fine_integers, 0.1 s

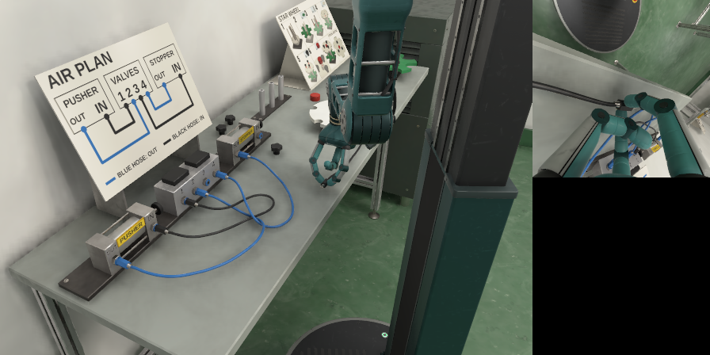R 135 -208 852, 23 50 -84, 36 75 55, 22, tips 0 29 104, 12 7 150, -13 7 150. Base. Camera 210 793 1534, 7 -83 -56, -100 -6 -3
13453,-20793,85213,6427,28284,8490,2199,0,2930,10434,1226,708,14959,-1250,722,14959,0,0,0

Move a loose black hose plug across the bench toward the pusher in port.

15529,-17922,89155,6318,27879,9310,734,0,2922,10490,-447,-277,13778,436,-270,13871,-8,0,-2
